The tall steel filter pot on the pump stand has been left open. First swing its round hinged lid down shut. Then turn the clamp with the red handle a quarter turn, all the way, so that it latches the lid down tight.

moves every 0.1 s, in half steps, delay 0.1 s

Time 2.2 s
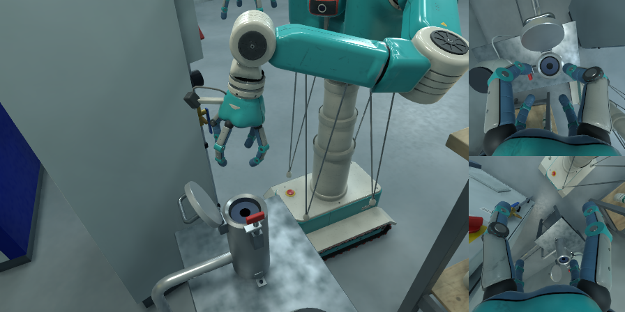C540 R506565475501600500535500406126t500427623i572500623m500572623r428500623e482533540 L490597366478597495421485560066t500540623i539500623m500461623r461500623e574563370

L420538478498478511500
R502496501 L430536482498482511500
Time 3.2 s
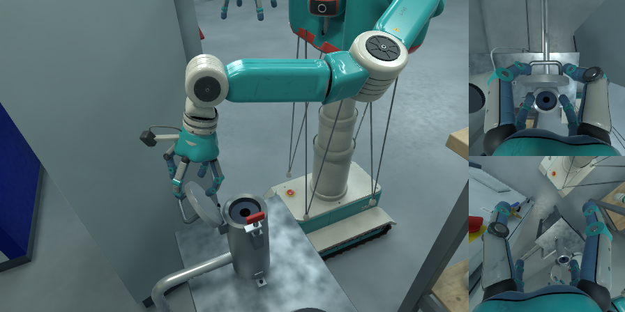C540 R505565475501600500535500406126t500427623i572500623m500572623r428500623e482533540 L468608361471595489413479543066t500540623i539500623m500461623r461500623e554567381

hold
L502494501
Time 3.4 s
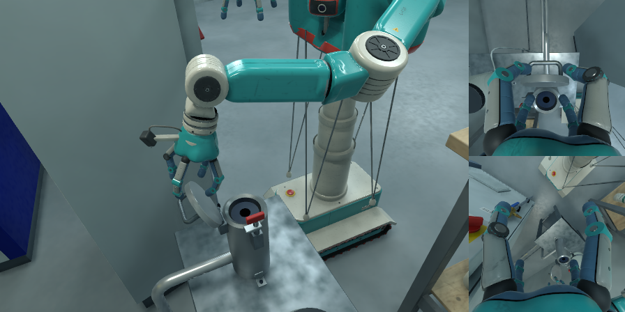C540 R505565475501600500535500406126t500427623i572500623m500572623r428500623e482533540 L468608361471595489413479543066t500540623i539500623m500461623r461500623e554567381

hold
hold
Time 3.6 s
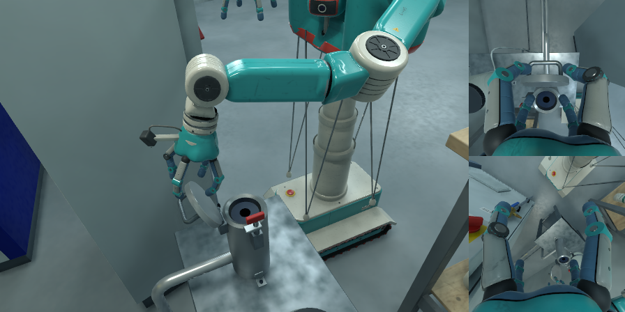C540 R505565475501600500535500406126t500427623i572500623m500572623r428500623e482533540 L468608361471595489413479543066t500540623i539500623m500461623r461500623e554567381

hold
L495512492500498500500
